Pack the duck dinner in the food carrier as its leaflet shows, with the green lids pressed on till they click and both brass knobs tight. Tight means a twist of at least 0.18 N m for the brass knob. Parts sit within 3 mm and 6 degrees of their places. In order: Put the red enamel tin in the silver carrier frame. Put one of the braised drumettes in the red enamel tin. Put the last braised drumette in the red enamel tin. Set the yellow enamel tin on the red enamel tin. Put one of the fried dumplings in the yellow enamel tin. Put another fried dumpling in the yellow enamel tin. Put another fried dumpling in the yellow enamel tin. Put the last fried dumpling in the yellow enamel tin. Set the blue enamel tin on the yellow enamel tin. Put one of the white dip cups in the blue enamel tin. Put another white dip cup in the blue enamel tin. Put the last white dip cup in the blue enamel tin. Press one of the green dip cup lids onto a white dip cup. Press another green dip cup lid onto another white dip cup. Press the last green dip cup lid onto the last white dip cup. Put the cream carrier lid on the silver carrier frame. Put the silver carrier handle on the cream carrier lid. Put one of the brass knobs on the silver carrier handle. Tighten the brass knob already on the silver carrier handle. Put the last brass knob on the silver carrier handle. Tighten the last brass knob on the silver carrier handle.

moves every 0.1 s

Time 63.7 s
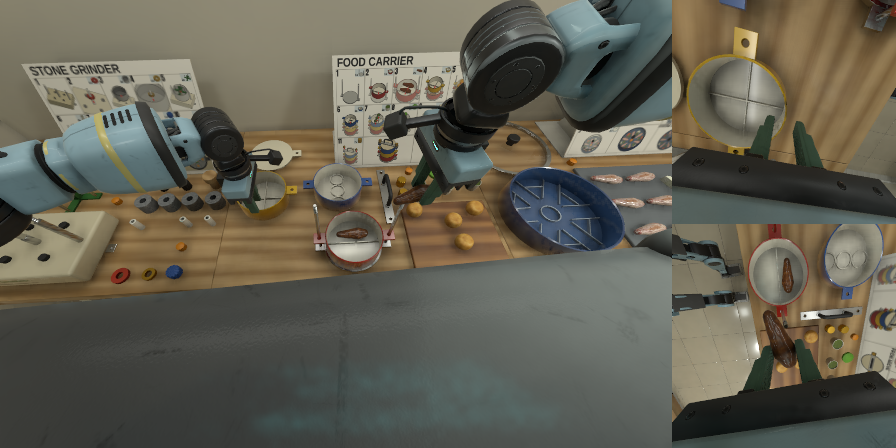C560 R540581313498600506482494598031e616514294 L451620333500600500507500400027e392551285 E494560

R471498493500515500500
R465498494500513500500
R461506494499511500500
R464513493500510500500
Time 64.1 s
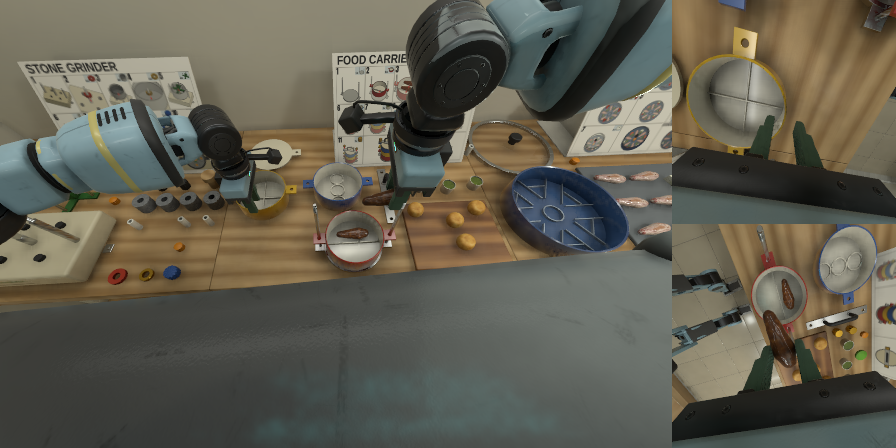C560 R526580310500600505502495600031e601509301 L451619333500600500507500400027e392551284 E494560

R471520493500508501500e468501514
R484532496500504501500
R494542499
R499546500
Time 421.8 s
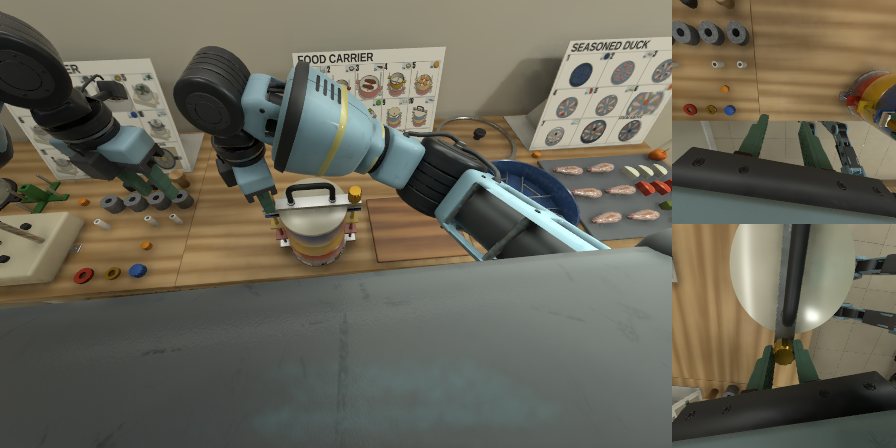C560 R469592315500600500542500409028e541564308 L421584315500600500599500487043e368539259 E494560

R500500500500490500500e506484507
R500500501500479500500e508476509
R500500500500466500500e510465510
R501499500500456500500e508467508
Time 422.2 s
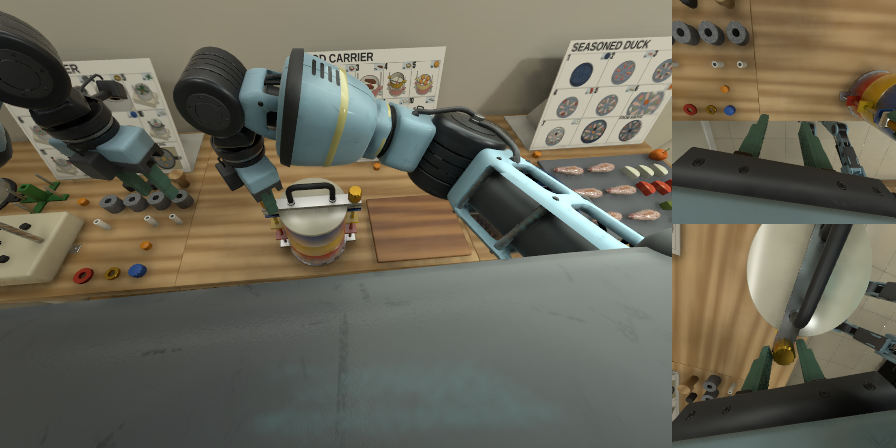C560 R469592315500600500567500426034e544553311 L421583314500600500599500487043e368539259 E494560

R501499500500451500500e505481504
R501500500499450500500e502493501
R500499500499450500500e501496500
R500500500500450500500e500497500
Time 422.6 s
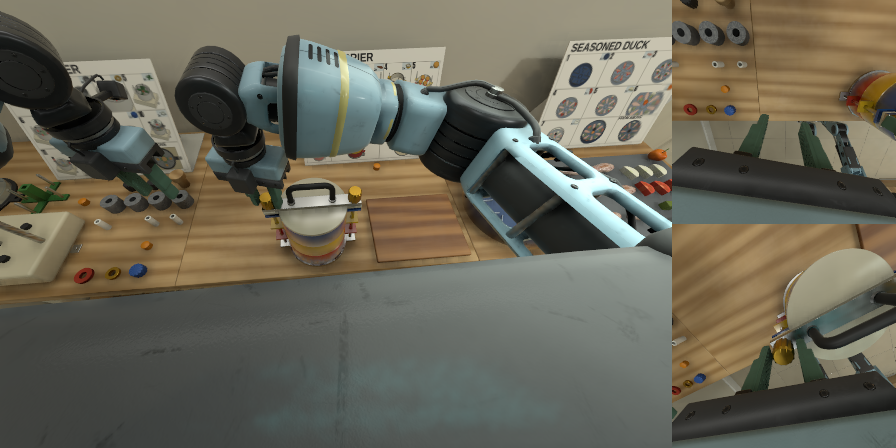C560 R469592315500600500600500491034e545548312 L421584315500600500599500487043e368539259 E494560

R500501500500450500500e500497501
R499500500500450500500e500496501
R499500499500450500500e500497500
R499500499500450500500e500497500
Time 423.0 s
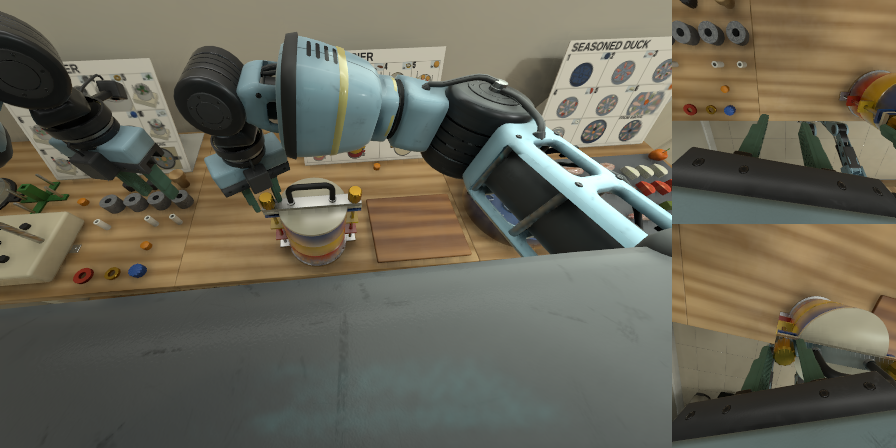C560 R469592315500600500579500561034e545547312 L421584315500600500599500487043e368539259 E494560

R500500500500450500500e500497500
R500500501500450500500e500498500
R500499501500450500500e500496500
R500501500500451500500e500497501
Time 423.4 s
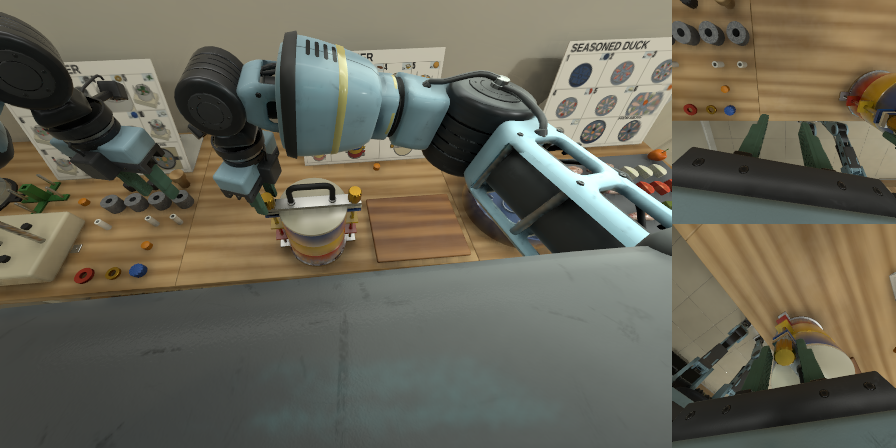C560 R469592315500600500526500597034e545546312 L421584315500600500599500487043e368539259 E494560

R500501500500451500500e501498501
R501500500500450500500e501498500
R501499501500450500500e501497500
R500501500500450500500e500498500
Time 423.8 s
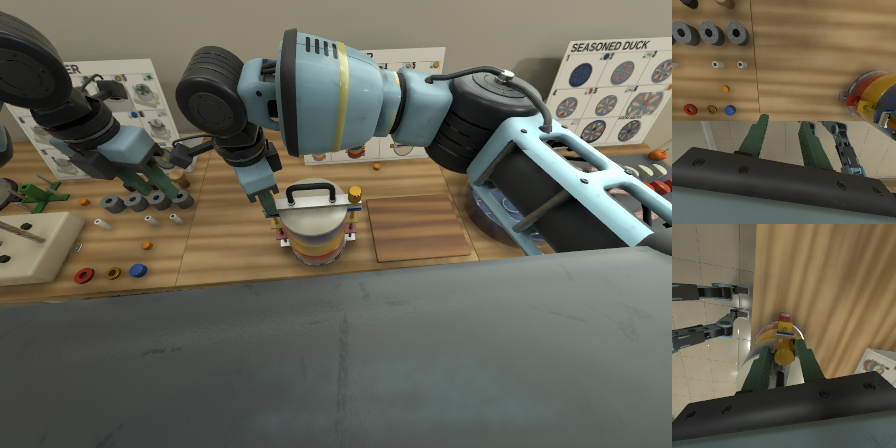C560 R469592315500600500446500584034e546544313 L421584315500600500599500487043e368539259 E494560

R500502500500450500500
R499500500500450500500
R500500500500450500500
R500499500500450500500
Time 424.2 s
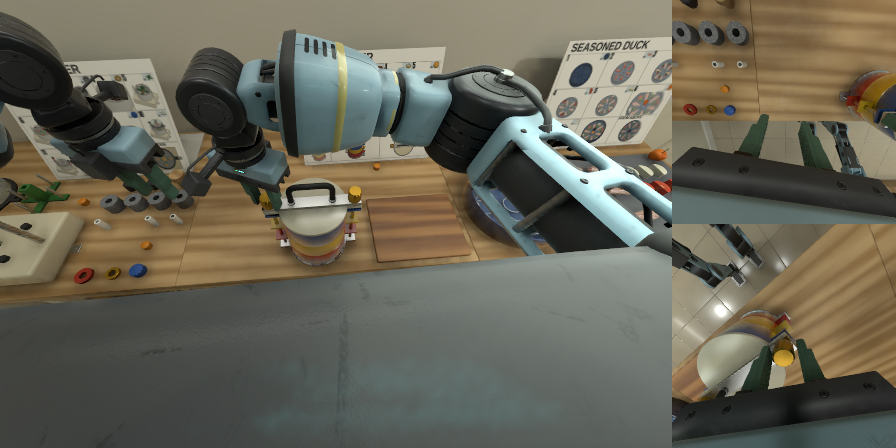C560 R469592315500600500403500525034e546544313 L421584315500600500599500487043e368539259 E494560

R500499500500450500500e501496501
R499500500500450500500e501495501
R500500500500451500500e500497500
R500499500500452500500e500498499
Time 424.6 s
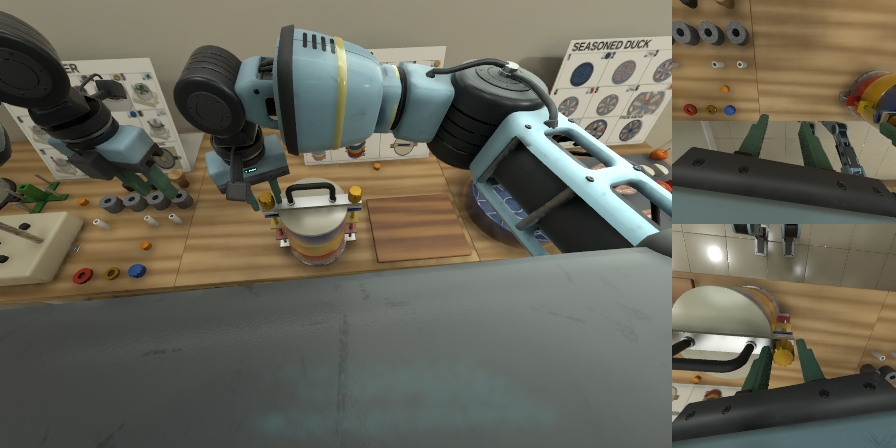C560 R469592315500600500412500453034e546542313 L421583314500600500599500487043e368539259 E494560

R500500500500461500500e501499500
R500501500500473500500
R500500500500485500500
hold
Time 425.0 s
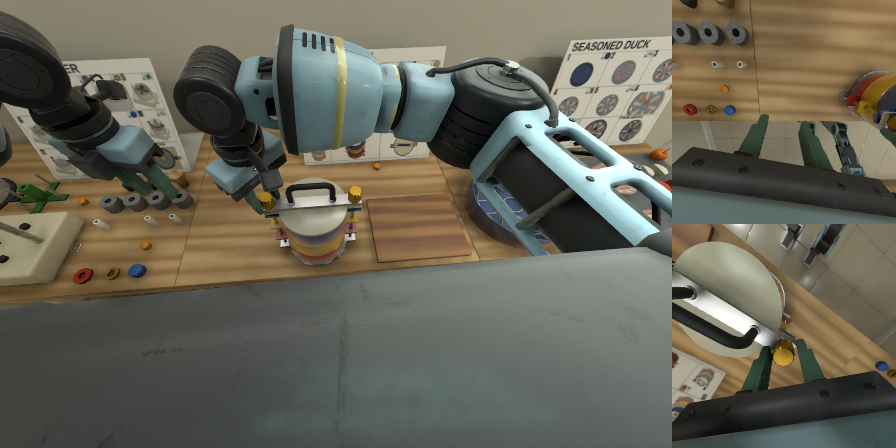C560 R469592315500600500440500420034e546542313 L421583314500600500599500487043e368539259 E494560

hold
hold
R500500500500500500496
hold
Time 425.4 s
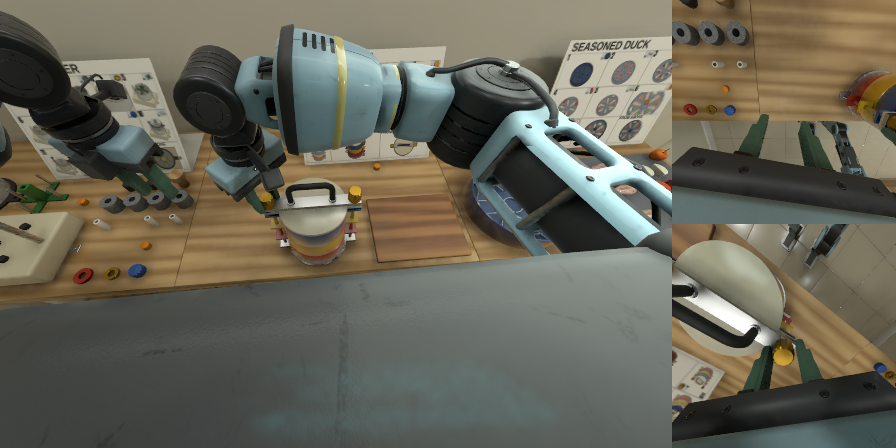C560 R469592315500600500441500419030e546542313 L421583314500600500599500487043e368539259 E494560

R501500501500500500469
hold
hold
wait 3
R500500500500504500500
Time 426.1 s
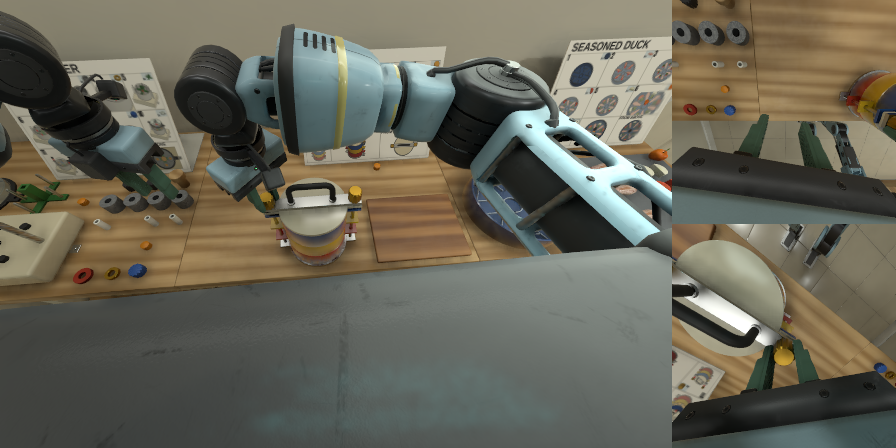C560 R469592315500600500441500419026e546542313 L421583314500600500599500487043e368539259 E494560

R501501500500509500500
R501501500500516500500
R501502500500524500500
R501502500500529500500
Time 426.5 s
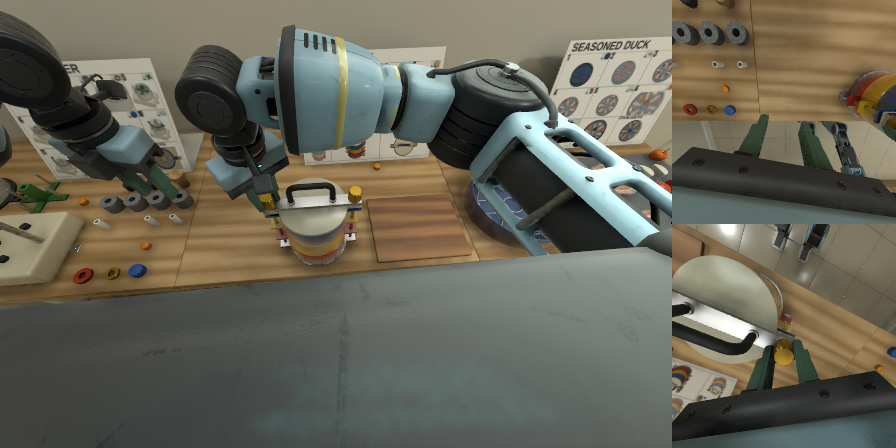C560 R469592315500600500427500431026e546543313 L421583314500600500599500487043e368539259 E494560

R501502500500531500500
R501502500500531500500
R501502500500530500500
R501502500500530500500
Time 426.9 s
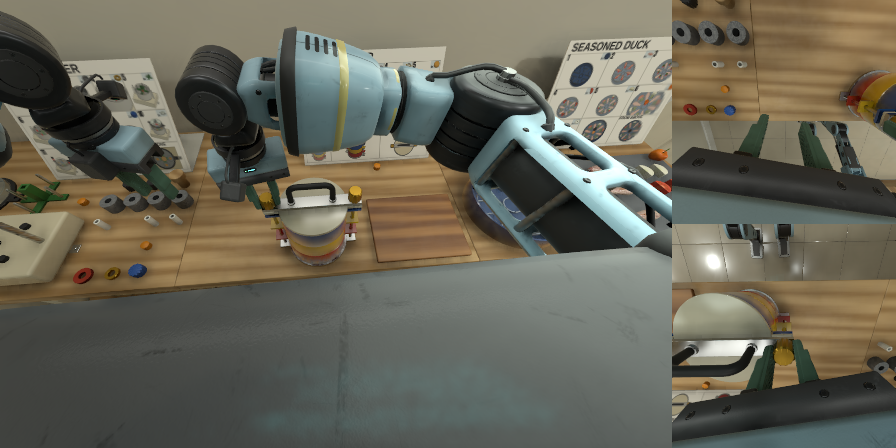C560 R469592315500600500403500475026e546544313 L421583314500600500599500487043e368539259 E494560

R501502500500531500500
R501502500500531500500
R501501500500530500500
R501501500500530500500
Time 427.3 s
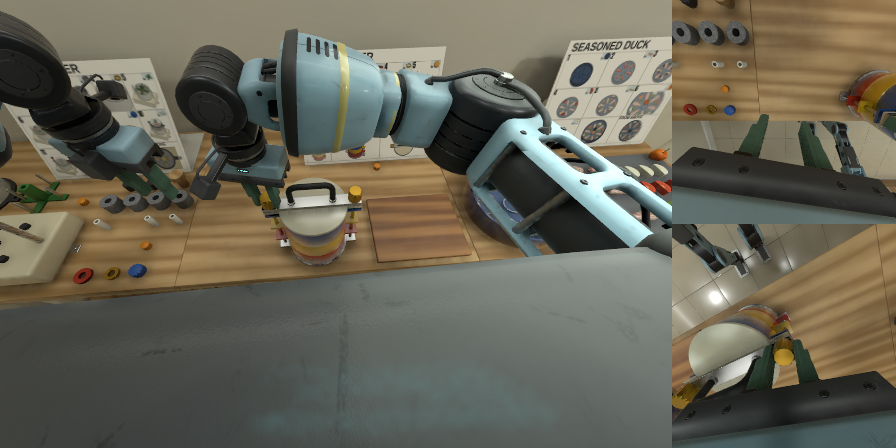C560 R469592315500600500402500520026e546545313 L421583314500600500599500487043e368539259 E494560

R501502500500531500500
R501502500500531500500
R501502500500530500500
R501501500500530500500
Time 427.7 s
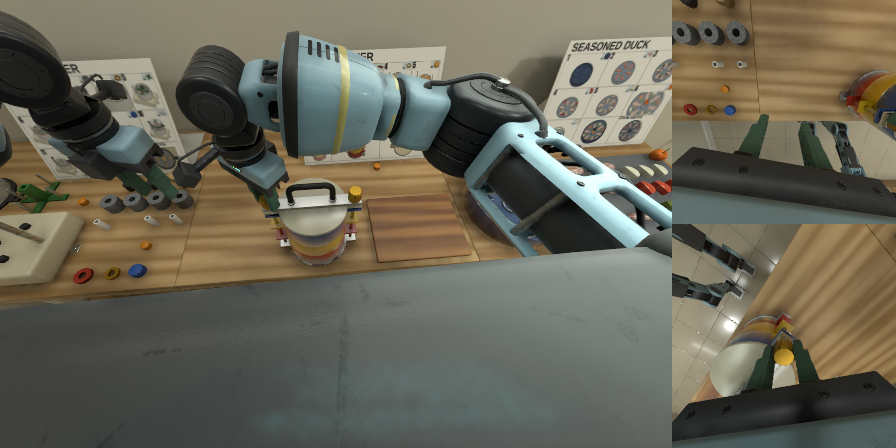C560 R469592315500600500418500557026e546546312 L421583314500600500599500487043e368539259 E494560

R501501500500531500500
R501502500500531500500
R501502500500531500500
R501502500500530500500
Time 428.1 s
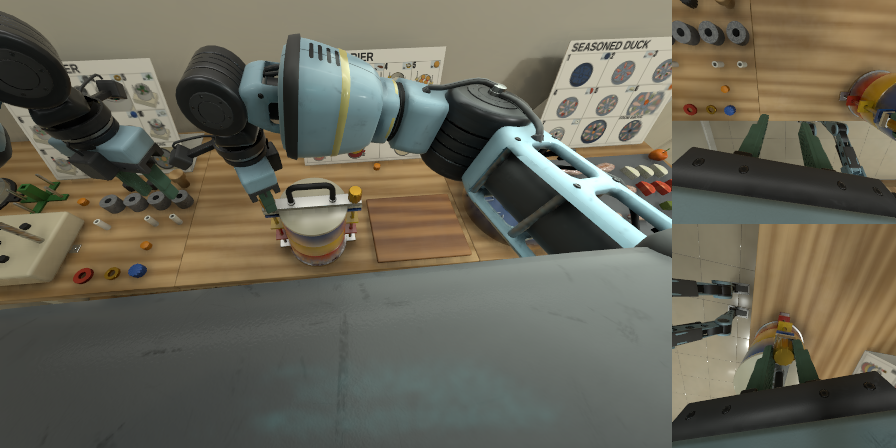C560 R469592315500600500456500590026e546548312 L421583314500600500599500487043e368539259 E494560

R501502500500530500500
R500501500500531500500
R500501500500531500500
R501502500500530500500
